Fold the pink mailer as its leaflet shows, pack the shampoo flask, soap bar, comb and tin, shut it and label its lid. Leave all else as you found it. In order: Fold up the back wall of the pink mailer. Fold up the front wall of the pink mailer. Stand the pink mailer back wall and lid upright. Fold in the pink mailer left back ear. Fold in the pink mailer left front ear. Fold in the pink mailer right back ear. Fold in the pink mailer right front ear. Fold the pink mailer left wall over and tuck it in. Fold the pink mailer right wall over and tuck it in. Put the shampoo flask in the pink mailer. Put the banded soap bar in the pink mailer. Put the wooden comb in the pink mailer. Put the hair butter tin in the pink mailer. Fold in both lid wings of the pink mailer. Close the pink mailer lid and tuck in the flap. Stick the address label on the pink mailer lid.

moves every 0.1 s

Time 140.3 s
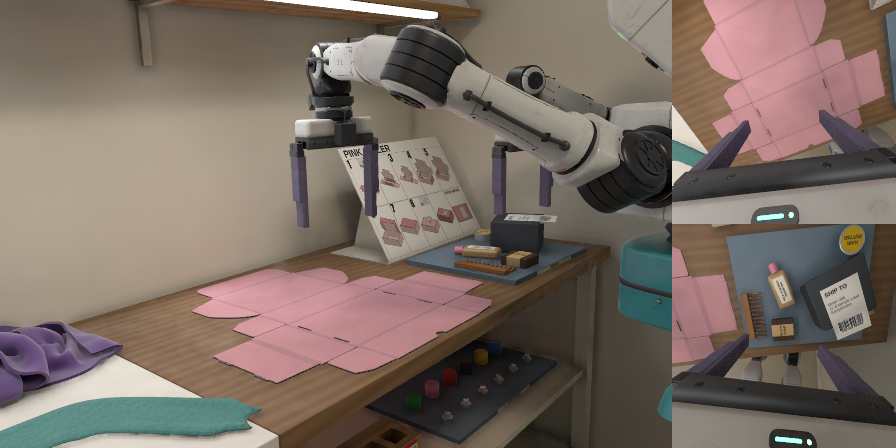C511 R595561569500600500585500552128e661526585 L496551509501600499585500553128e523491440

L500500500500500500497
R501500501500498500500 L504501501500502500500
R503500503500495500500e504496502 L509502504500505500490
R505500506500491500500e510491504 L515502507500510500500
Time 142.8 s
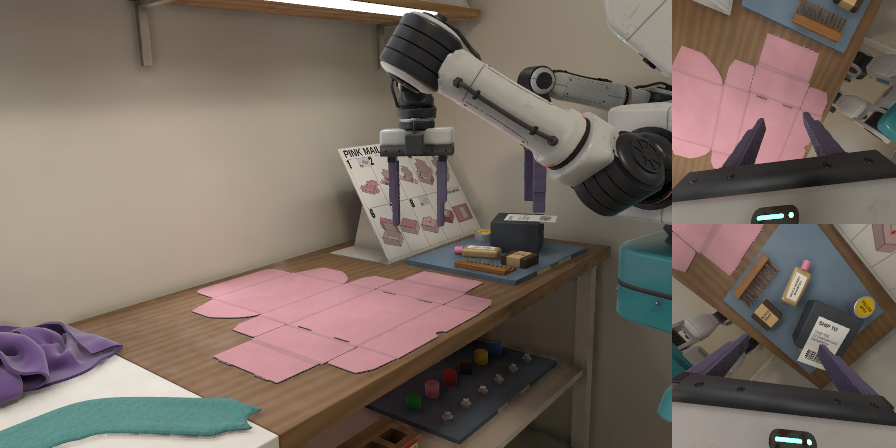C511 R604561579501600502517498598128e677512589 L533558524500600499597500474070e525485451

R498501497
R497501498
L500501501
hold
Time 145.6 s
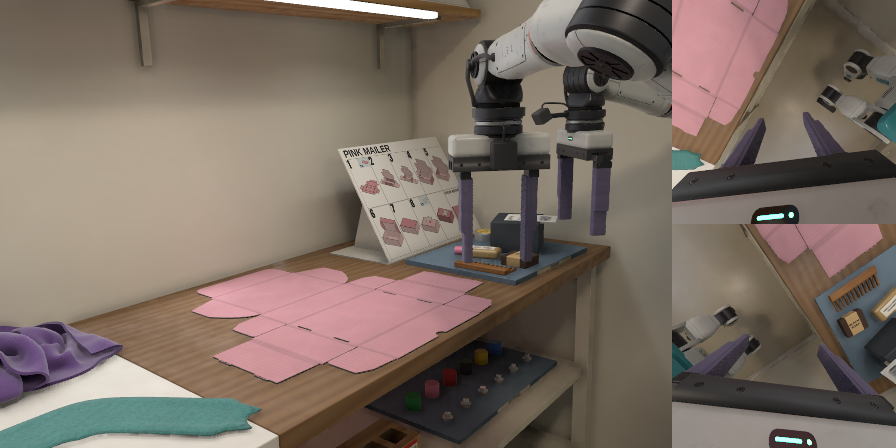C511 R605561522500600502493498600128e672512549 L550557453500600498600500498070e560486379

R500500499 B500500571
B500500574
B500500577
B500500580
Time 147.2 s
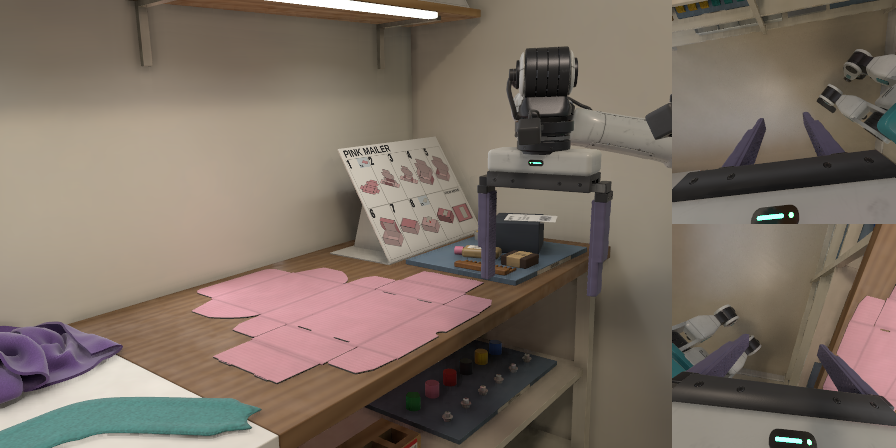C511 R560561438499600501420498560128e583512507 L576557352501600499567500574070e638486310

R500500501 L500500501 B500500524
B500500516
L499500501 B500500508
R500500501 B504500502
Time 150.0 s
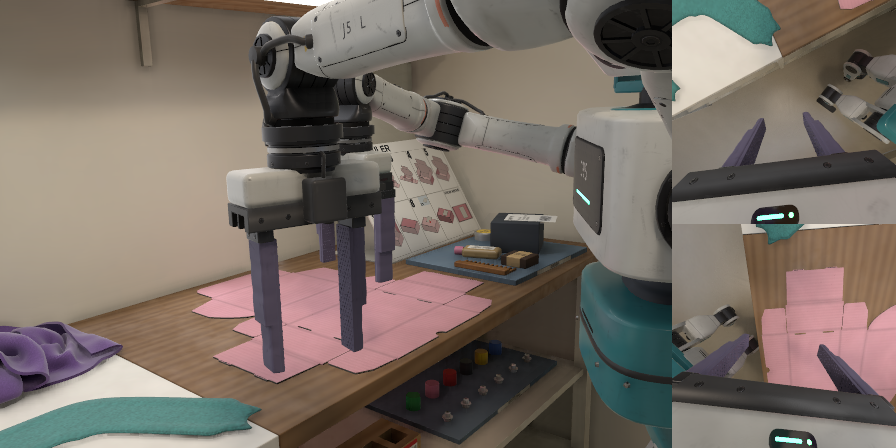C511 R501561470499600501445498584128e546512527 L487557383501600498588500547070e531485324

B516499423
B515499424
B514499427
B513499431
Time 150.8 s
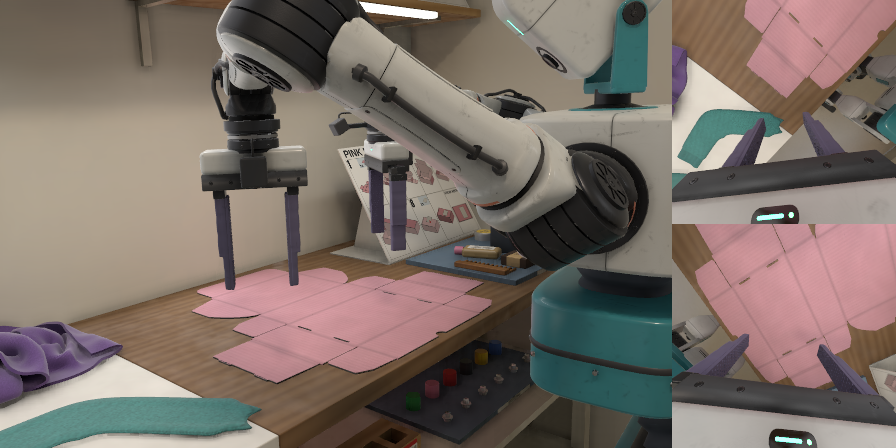C511 R518561514500600501484499599128e582512548 L470557441500600498600500508070e486485368

B505500470
L500500499 B504500480
L500500499 B502500491
R499500499 L499500498
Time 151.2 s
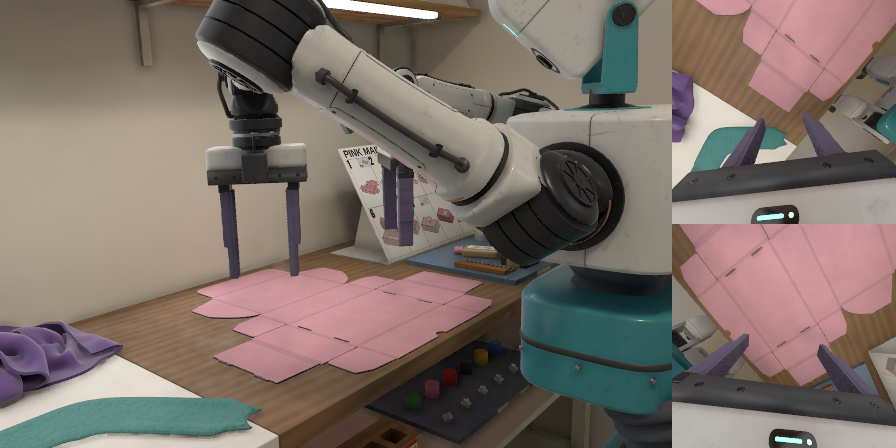C511 R522561520500600501490499600128e589512549 L470557450500600498600500501070e481485376

hold
hold
hold
hold
hold
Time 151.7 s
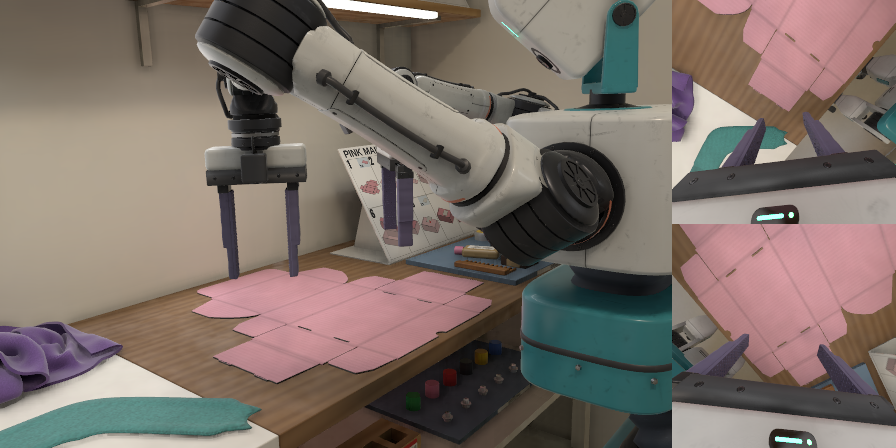C511 R522561520500600502490498600128e588512549 L470557449500600498600500501070e482485376

R500503499500503500497
R499506499500507500490
R499510499500511500500
R499513499500514500483
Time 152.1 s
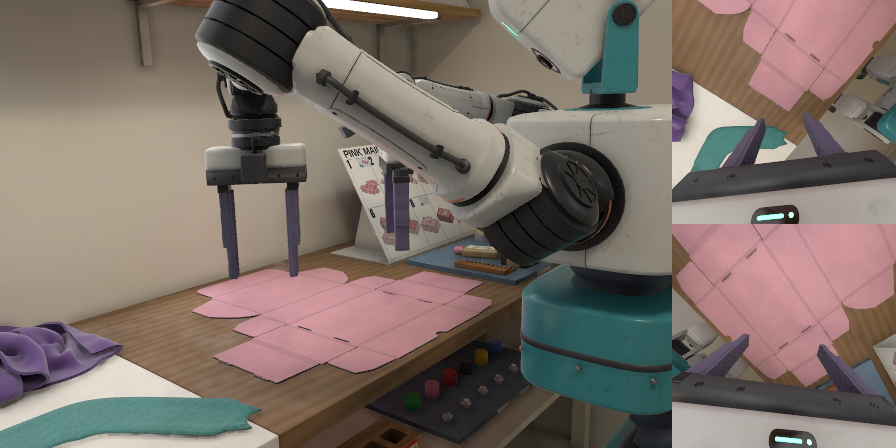C511 R522564519500600502500498600128e588513549 L470557449500600498600500501070e482485376

R499514498500515500500
R499513498499515500493
R499513498499515501500
R499513499500515501493
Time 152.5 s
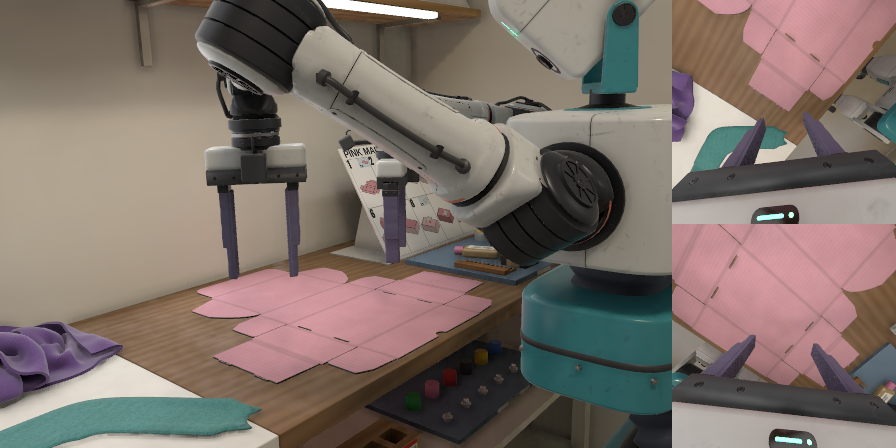C511 R522570518500600501524499597104e588516550 L470557449500600498600500501070e482485376

R499513498500515500500
R498514497500515500494
R498514498500515500500
R499514499500515500493
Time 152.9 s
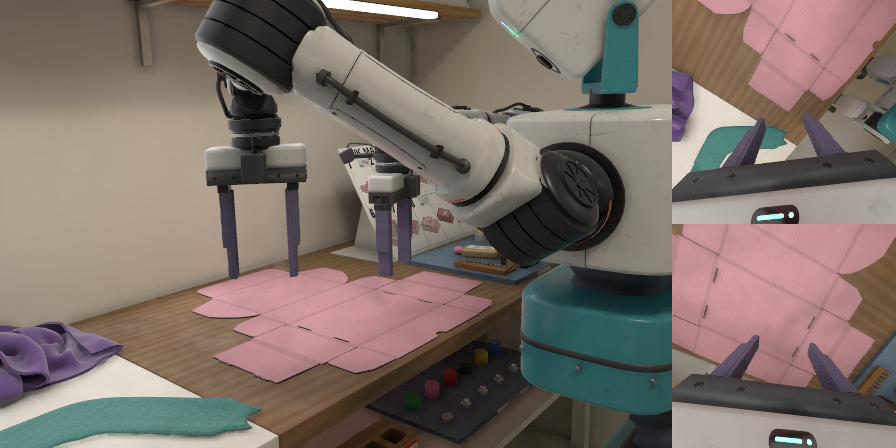C511 R521575518500600501543499590091e587519550 L470557449500600498600500501070e482485376

R499514499499516500500e501503501
R499514498499515500496
R499514498500512501500
R500517499500509500500
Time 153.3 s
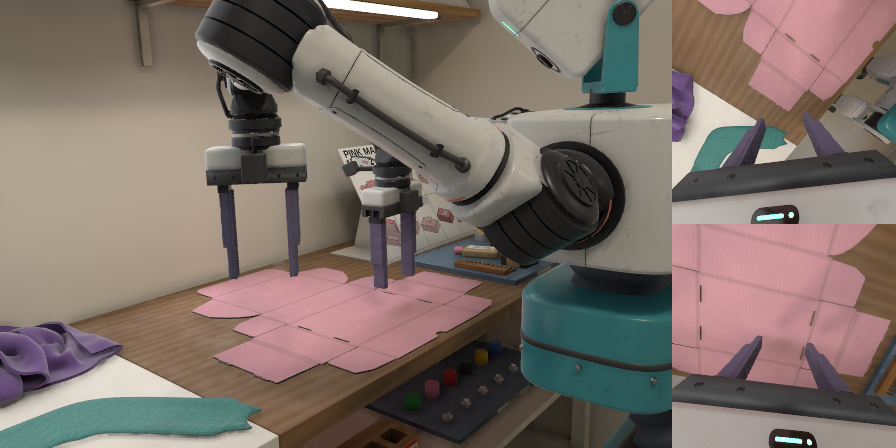C511 R521583517500600501564499577080e587521550 L470557449500600498600500501070e481485376

R500519500500505500500
R500520499
R500516500
R500512500
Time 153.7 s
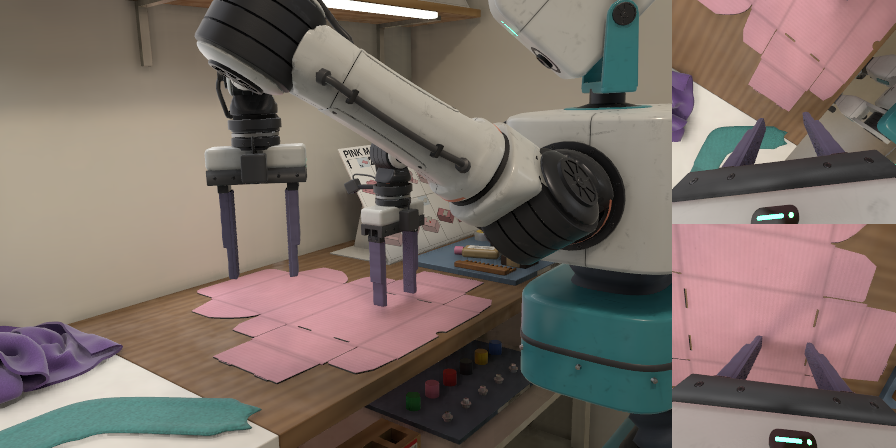C511 R521591517500600501567499574080e587525550 L470557449500600498600500501070e481485376

R500506500
hold
R500500500
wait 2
R500503500
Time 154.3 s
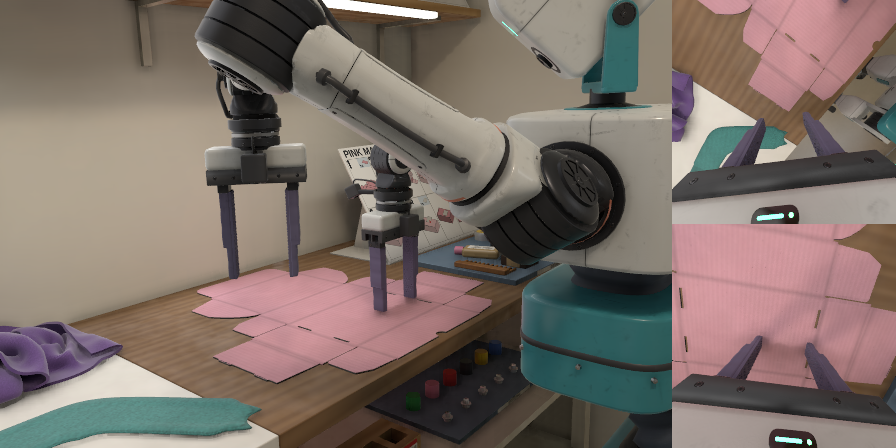C511 R521592517500600501567499574080e587526550 L470557449500600498600500501070e481485376

R500506500
R500507500
R500507500
R500509500
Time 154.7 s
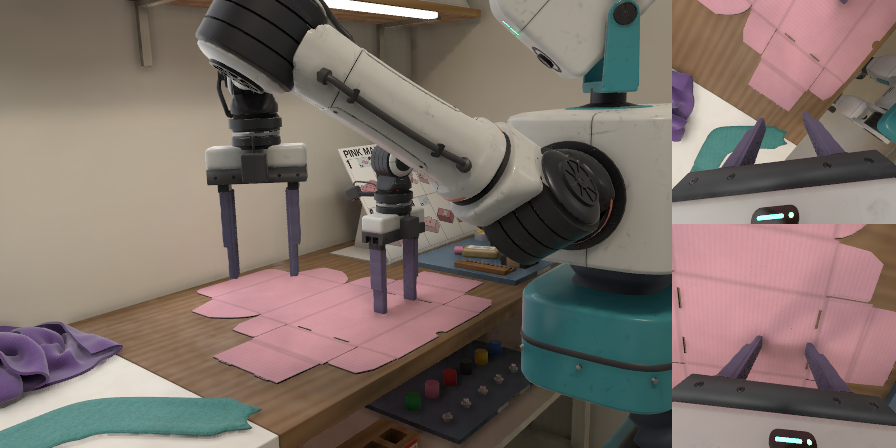C511 R521593517500600501567500574080e587527550 L470557449500600498600500501070e481485376

R500510500
R500511500
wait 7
L498500500
L498499499
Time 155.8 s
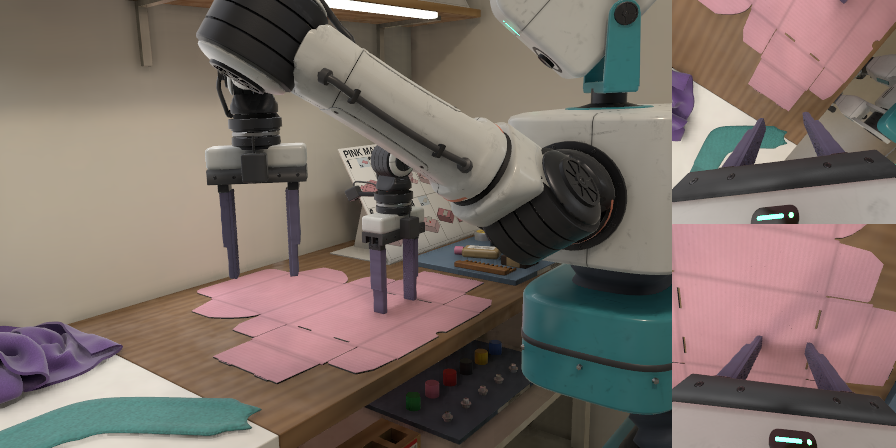C511 R521593517500600501567500574080e587527550 L470557449500600498600500501070e481485376

L497497498501499501500
L496496497
L495496496501498501500e505497494
L495495495501498502500
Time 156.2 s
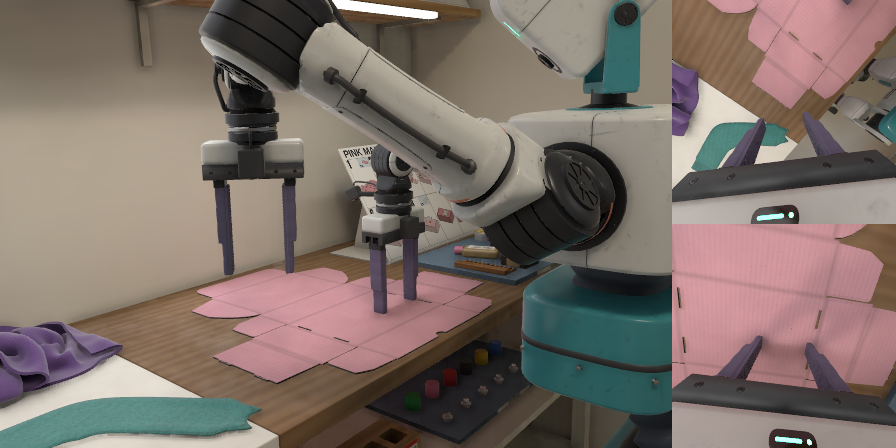C511 R521593517500600501567500574080e587527550 L468555447498600500600502503070e483485373

L495493494501498502500e507496490
L494492492502497502500
L494491491502497502500e508497486
L493491490502497502500
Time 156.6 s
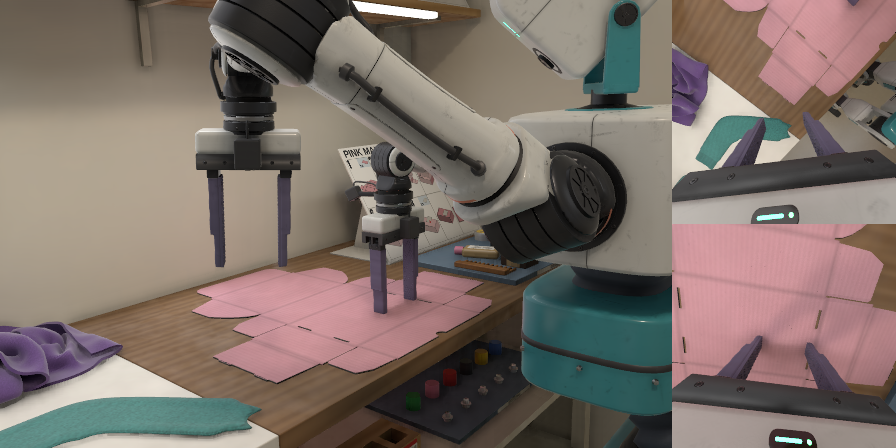C511 R521593517500600501567500574080e587527550 L466551443494600503600506508070e486484368

L493491491503497502500e509498485
L494491490504497502500e511498483
L495489489504497502500e511499482
L495489488504497502500e511501482
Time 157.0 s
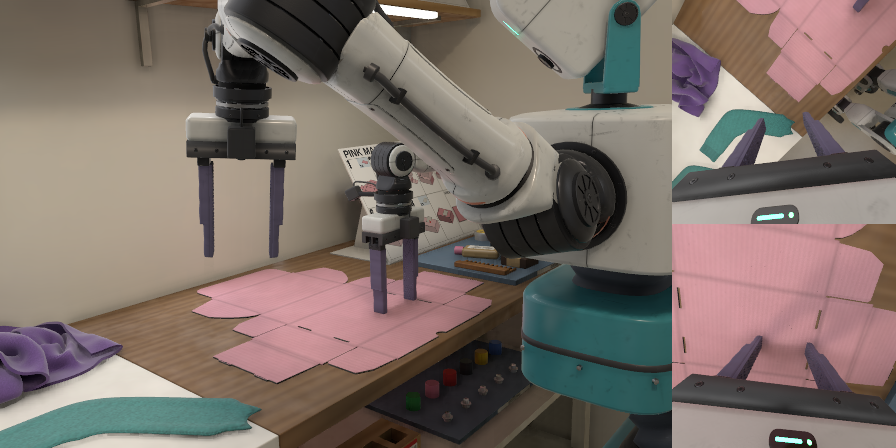C511 R521593517500600501567500574080e587527550 L464546438490599510599508513070e490484360

L495490488504496502500e511503481
L496491488505496502500e511504481
L497491489505497502500e512505480
L498491489505497502500e511508481
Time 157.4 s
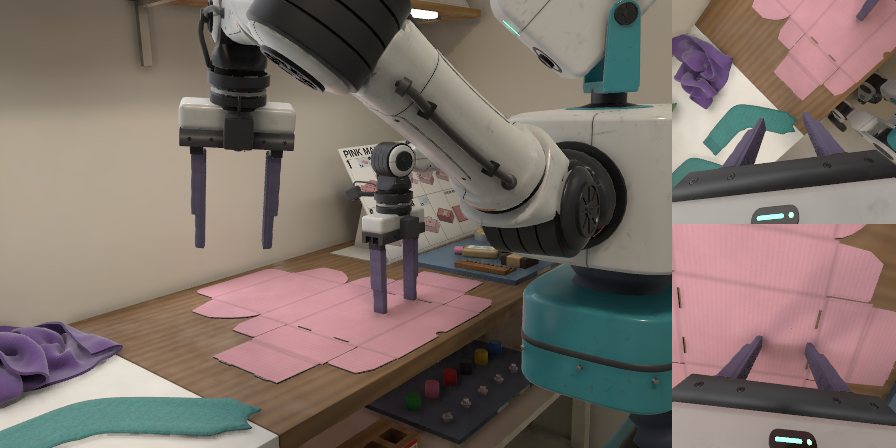C511 R521593517500600501567500574080e587527550 L463542432487598517598510519070e495486351

L499492490506497501500e511510481
L500492492507498501500e511511481
L502493493507499501500e510513481
L503494494507499501500e509515483
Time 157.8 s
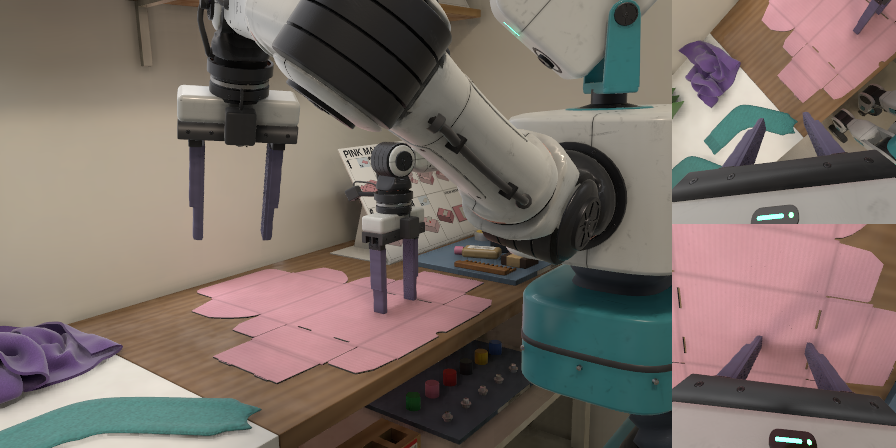C511 R521593517500600501567500574080e587527550 L463538429484595527597510523070e499492342

L503495496507499501500e508516484
L504495499508500501500e506517485
L506495501508501500500
L507495503508502500500e503520489
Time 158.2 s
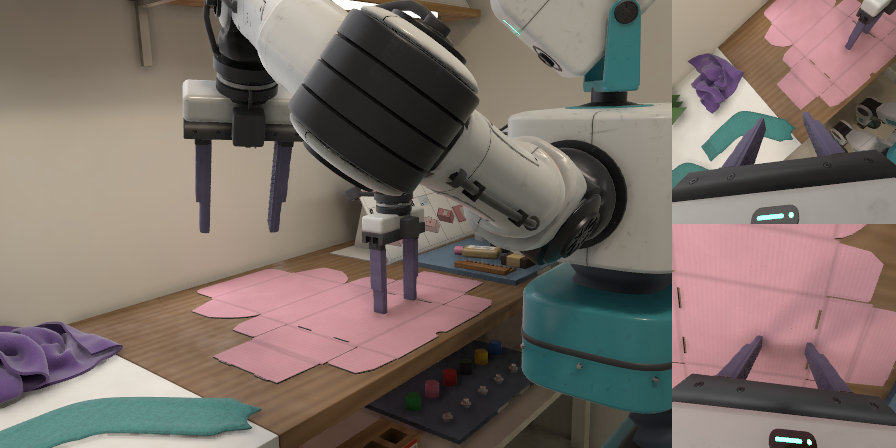C511 R521593517500600501567500574080e587527550 L466536428483590540597508524070e502500335

L508495505508503501500
L510495508508504501500
L511495510508505501500e497522495
L512494512508506501500e495523497
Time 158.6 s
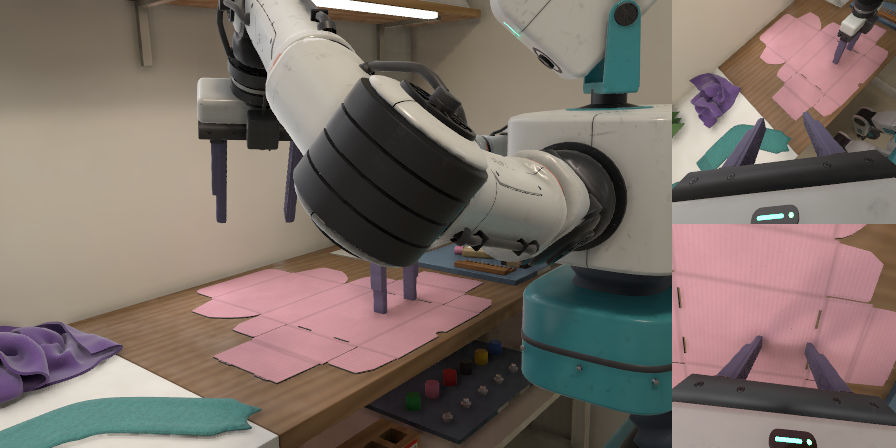C511 R521593517500600501567500574080e587527550 L471533431485583553598507518070e502510331

L513494513508506502500e494521499
L514493514507507502500e492520501
L515492516507508503500e490517504
L517492516506508503500e489516505
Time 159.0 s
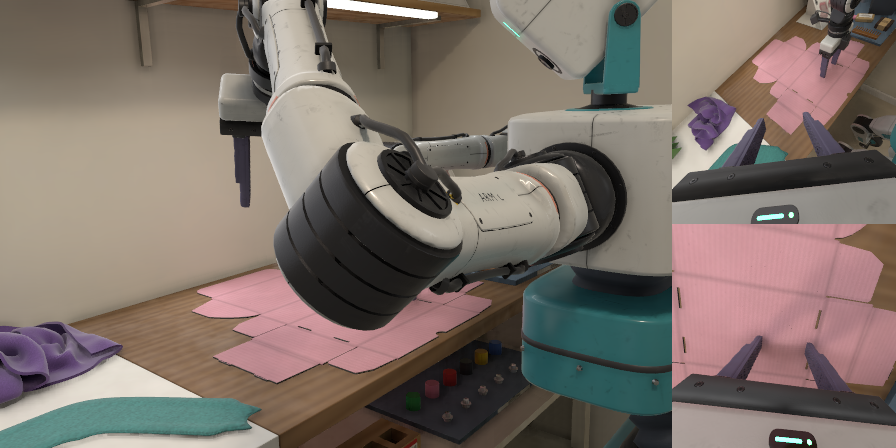C511 R521593517500600501567500574080e587527550 L478529437488576564599510508070e499518332

L518491516506509504500e489512507
L519492516505509504500
L519491517505509505500e488507509
L520491516504509506500
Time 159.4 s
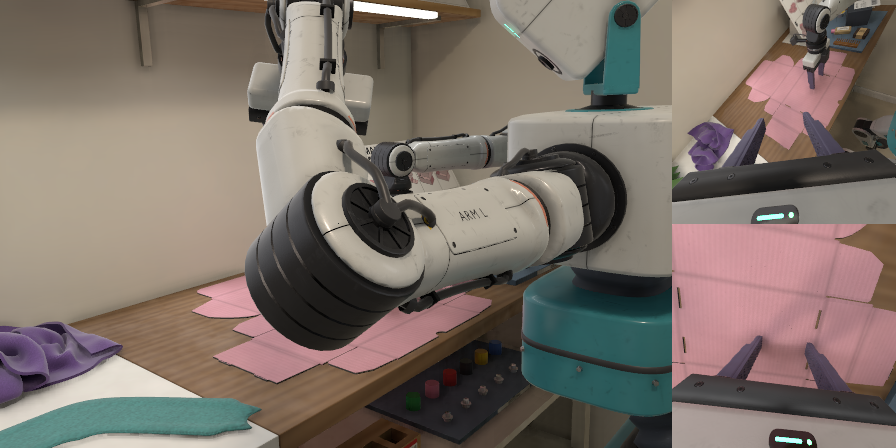C511 R521593517500600501567500574080e587528550 L487525444491570571598517495070e494523335

L520491514503509506500
L521492513503510506500
L521493513502509507500e490498510
L520494511501508508500e488497512
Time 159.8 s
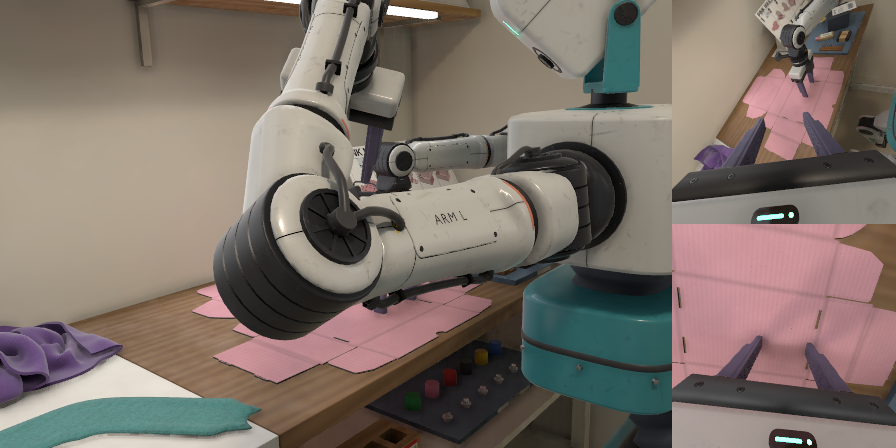C511 R521593517500600501567500574080e587527550 L496522448493567574595527484070e488523340

L520494510501509508500e488497515
R500512500 L518500514497510506500e481494524
L510515522491510501500e483480526
L503528527486508497500
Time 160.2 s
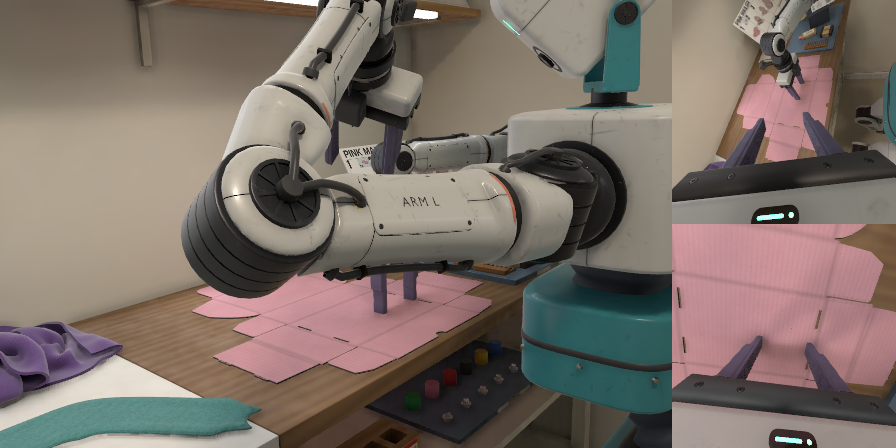C511 R521593517500600501567500574080e587527550 L503524455499572570589532468070e481519349

R500511500 L502537527483508497500e479481538
L503538524484507498500
L503536520485505499500e485489538
L503536517485505500500
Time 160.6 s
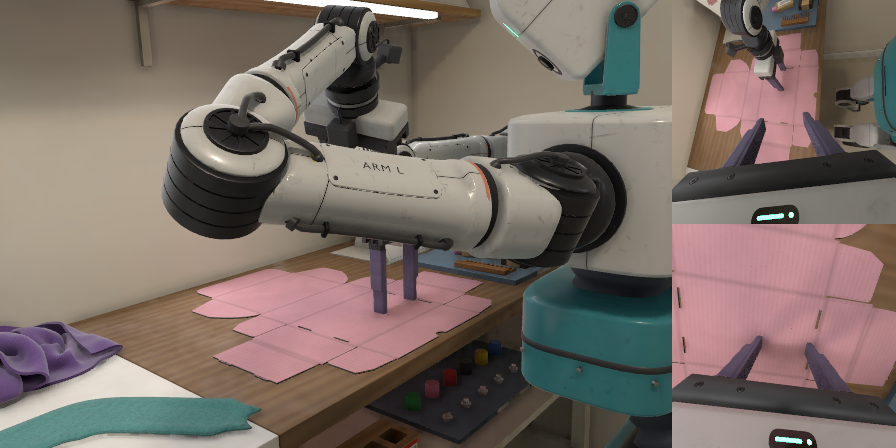C511 R521593517500600501567500574080e587528550 L505540465507587549586520452070e473512367

L503535514486505501500e490491537
L503535512487505502500
L504534510487504502500e494494534
L503532508488504503500
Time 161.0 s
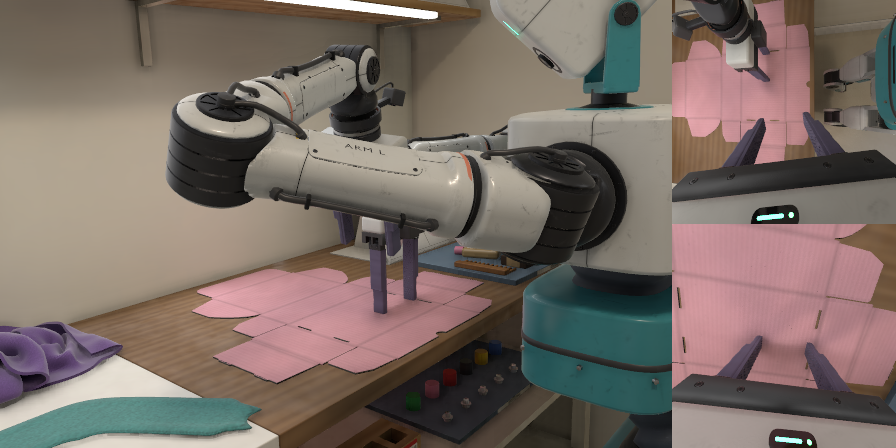C511 R521593517500600501567500574080e587527550 L507555470508595529581511443070e469509383

L502529506489504504500e498495529
L502527504490504503500
L501524503491503503500
L501522502492503503500e501496522
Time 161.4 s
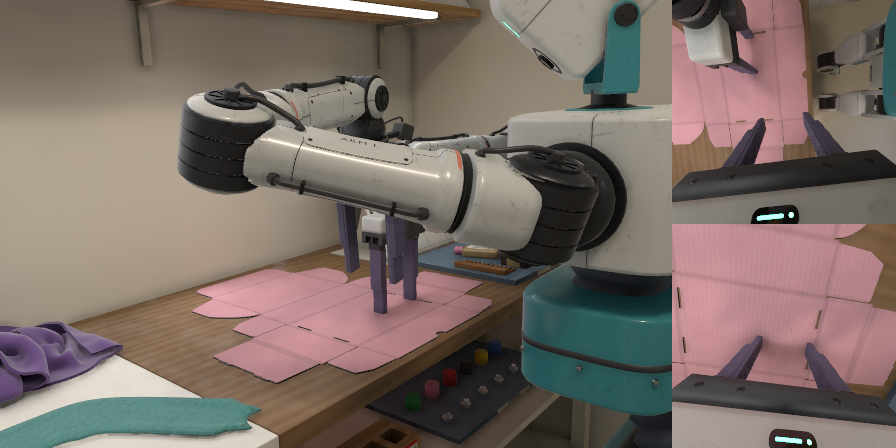C511 R521593517500600501567500574080e587527550 L508566471504599515578506438070e469509396

L500520502493503504500
L500517501494502503500
L500515500494502503500
L499512500495502502500e503498513
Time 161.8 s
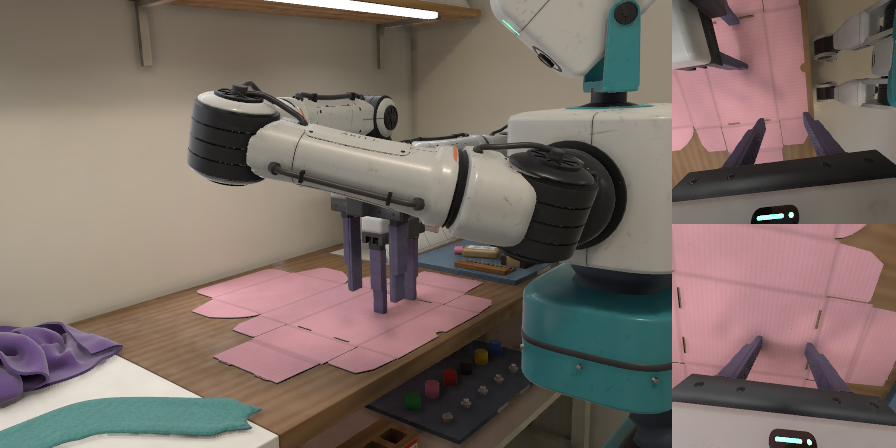C511 R521593517500600501567500574080e587527550 L509573472499600505575504434070e469508404

L499509501497501502500
L499507500498501502500
L500505500498501501500
hold
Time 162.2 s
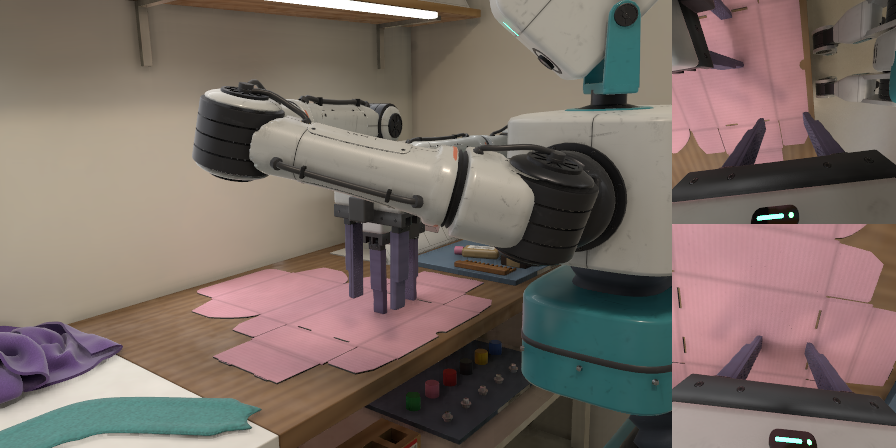C511 R521593517500600501567500574080e587527550 L509576472497600501574503433070e470507407

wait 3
L499501501
L498502501
hold
hold
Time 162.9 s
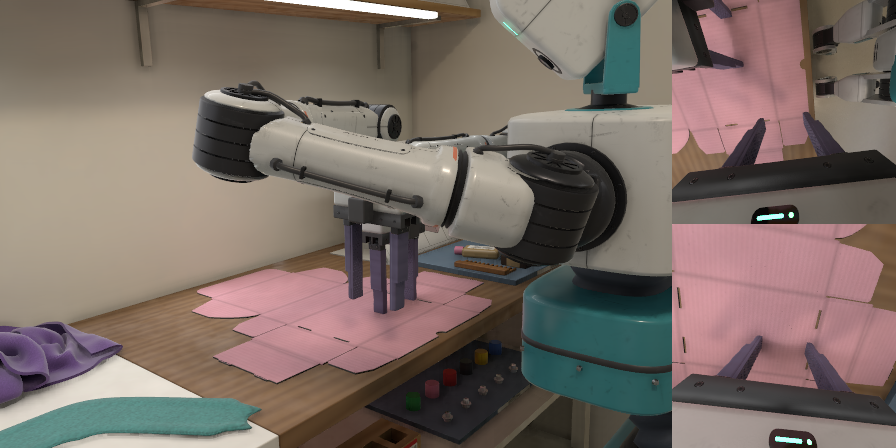C511 R521593517500600501567500574080e587527550 L509577472497600501574503433070e470507407

hold
L499505501500500500509
L499511501500500500529
L499517500
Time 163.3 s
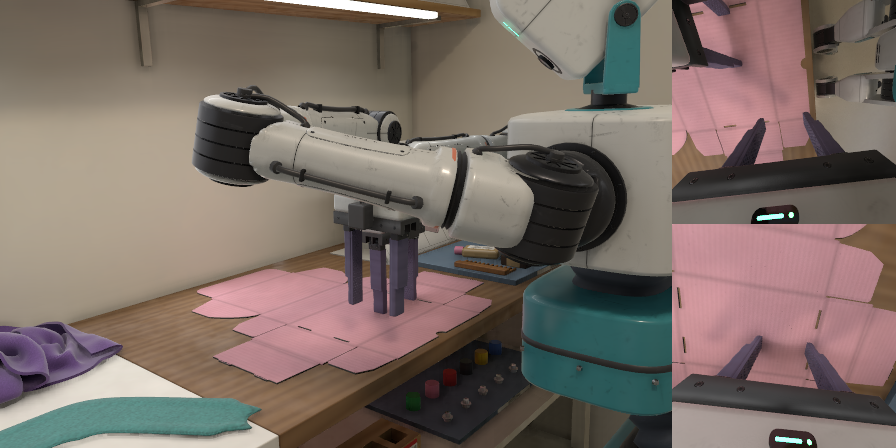C511 R521593517500600501567500574080e587527550 L508579472497600501574503433070e470509407

L500521500500500499540
L500523501500500500540
L500522501500500500528
L500518501e499505502
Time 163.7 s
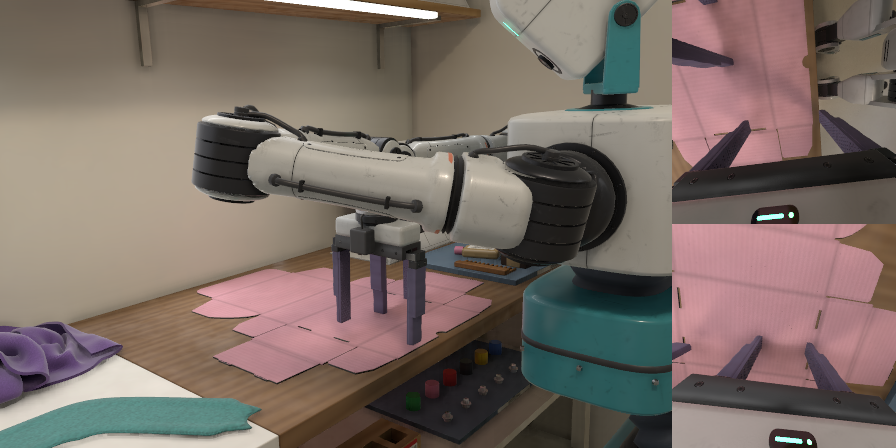C511 R521593517500600501567500574080e587527550 L509589472497600501574503433128e469513409

L499514500
hold
hold
L499500501
L499501501
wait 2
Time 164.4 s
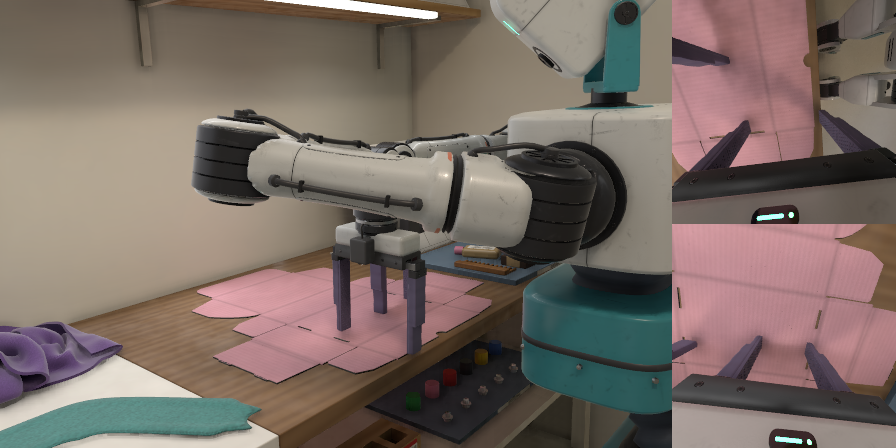C511 R521593517500600501567500574080e587527550 L509592471497600501574503433128e469514409

L499502501
L498502501
L498502501
hold
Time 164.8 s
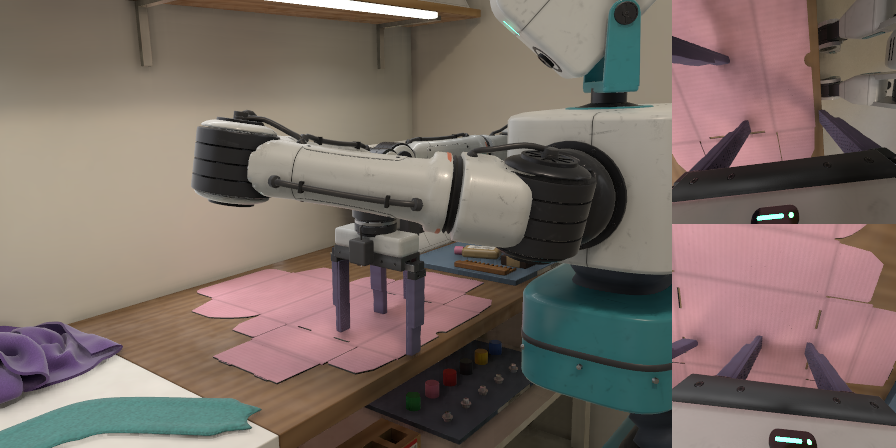C511 R521593517500600501567500574080e587527550 L508592472497600501574503433128e469515409

L499502500
L499502500
L499502501
L499502501
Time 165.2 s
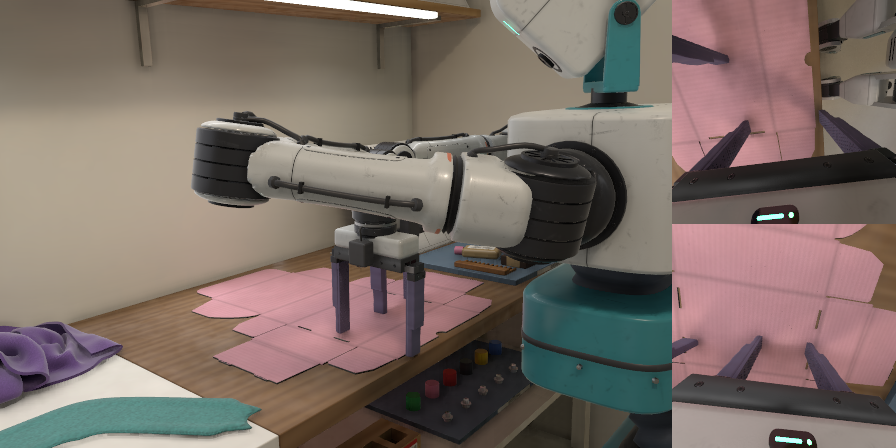C511 R521593517500600501567500574080e587527550 L508593472497600501574503433128e469515409

L499503501
hold
L498501500
L498501500
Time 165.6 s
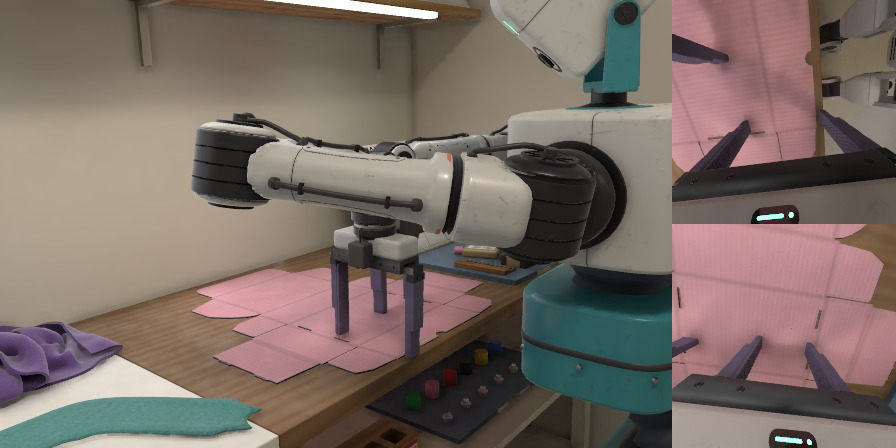C511 R521593517500600501567500574080e587527550 L508593471497600501574503433128e469515409

L499502501
hold
L499502501
hold
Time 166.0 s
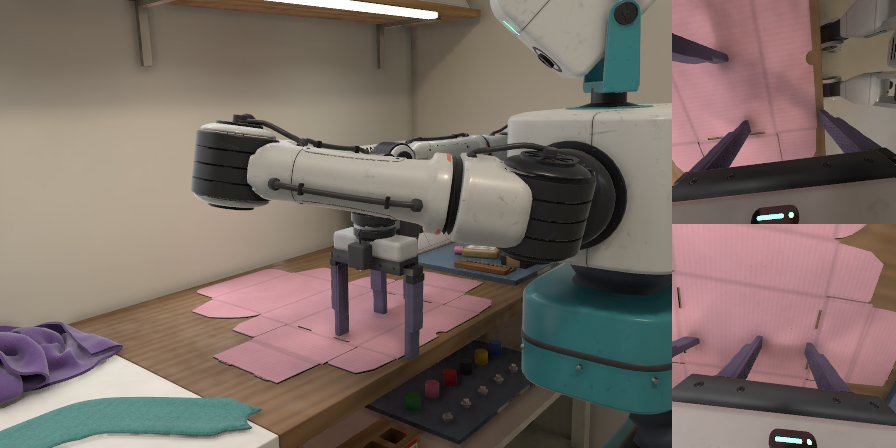C511 R521593517500600501567500574080e587527550 L508594472497600501574503433128e469515409

L499502501
L499501501
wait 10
L498501501
L498501502
hold
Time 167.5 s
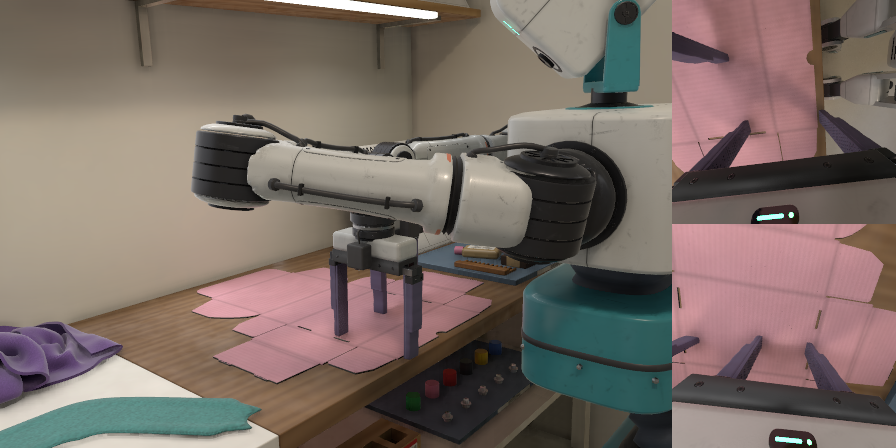C511 R521593517500600501567500574080e587527550 L508594472497600501574503433128e469516409

hold
L498501502
hold
hold
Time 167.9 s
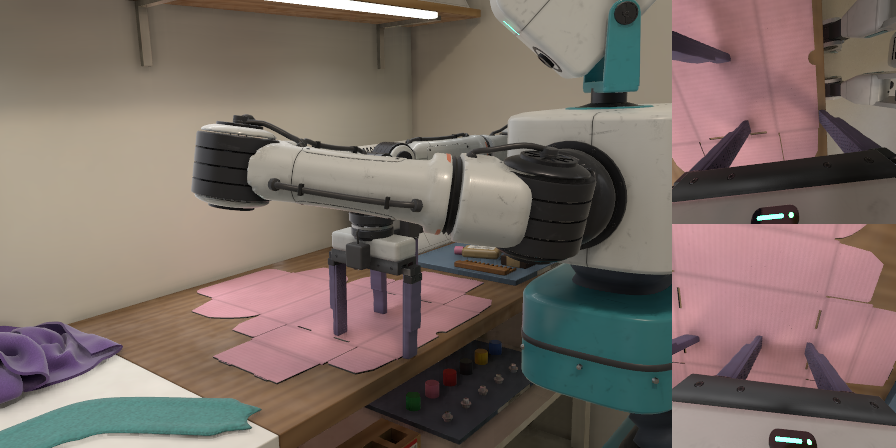C511 R521593517500600501567500574080e587527550 L507594472497600501574503433128e469516409

L499500501
hold
L498501501
hold
L499501501
hold
L498501502
hold
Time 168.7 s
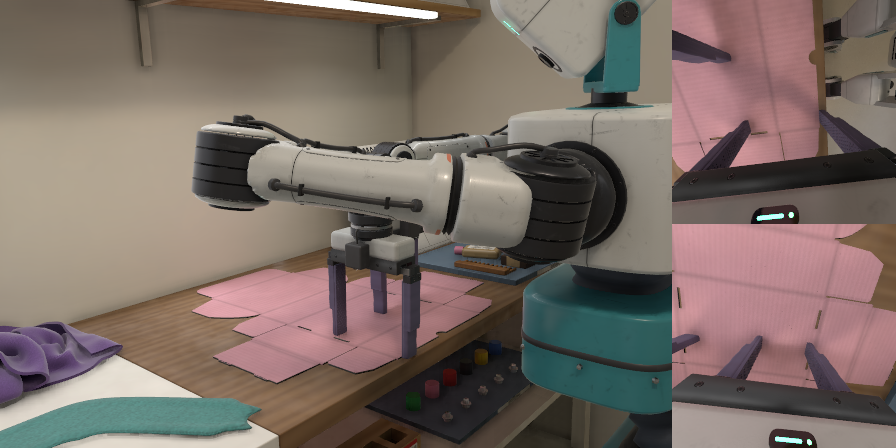C511 R521593517500600501567500574080e587527550 L507594472497600501574502432128e469516409

hold
L498500502
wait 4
L497499503
L497498503
L497498503
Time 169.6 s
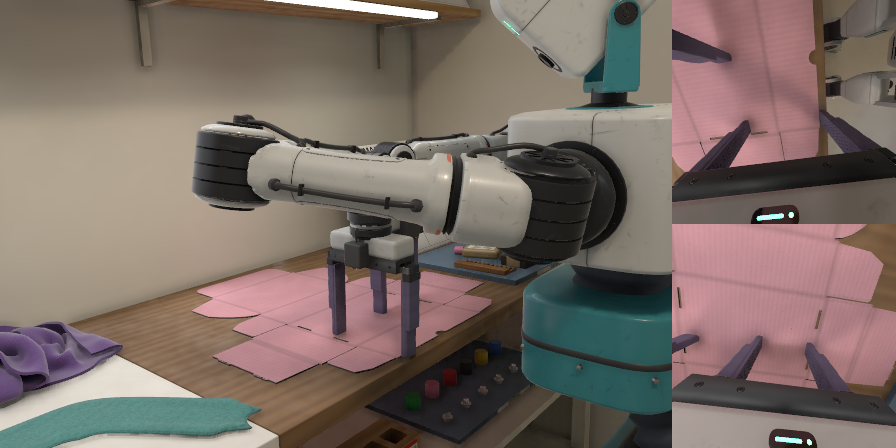C511 R521593517500600501567500574080e587527550 L507593472498600500574502432128e469516409

L498497503
L497496503
L497496503
L497496503
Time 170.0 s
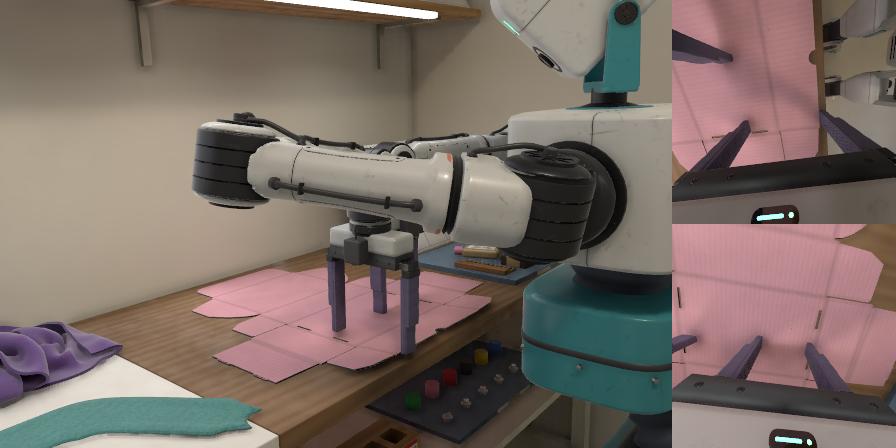C511 R521593517500600501568500574080e587527550 L507592473497600500573502432128e469515409

L497496503
L497495503
L497495503
L497495503
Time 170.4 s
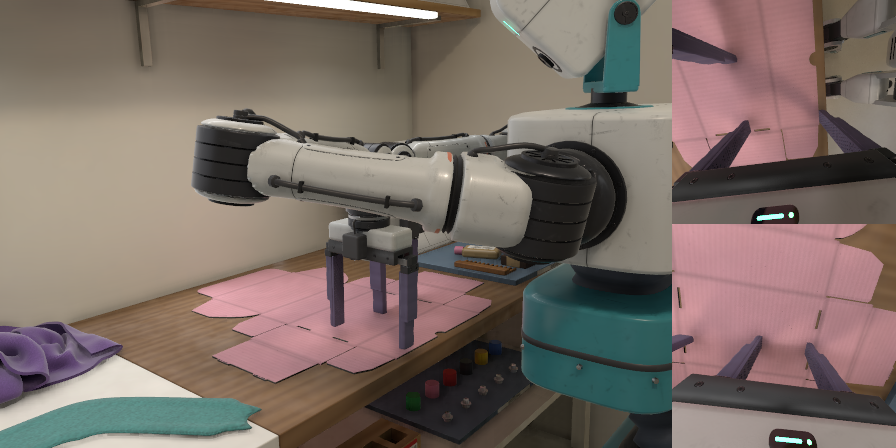C511 R520593517500600501568500574080e587527550 L506590473497600501574503432128e469514409

L498496502500500500500
L498496502
L497497503
L497497503
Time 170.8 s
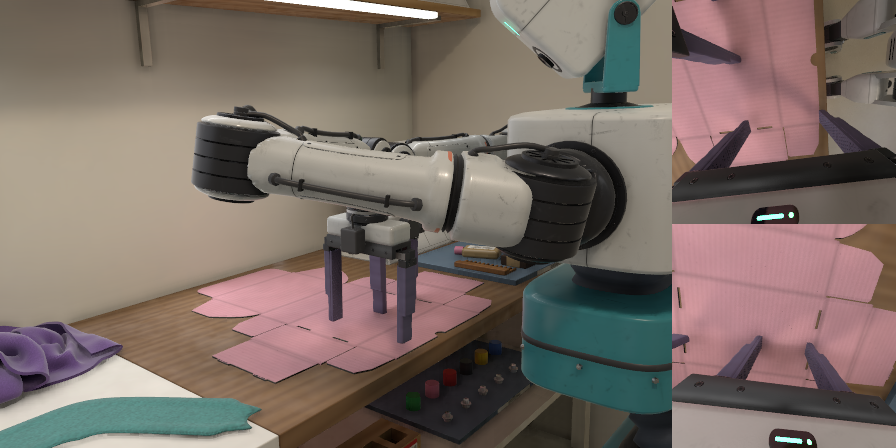C511 R520593517500600501568500574080e587527550 L505588474497600501574503432128e469513409

L497497503
L496497503
L496497503
L496496504
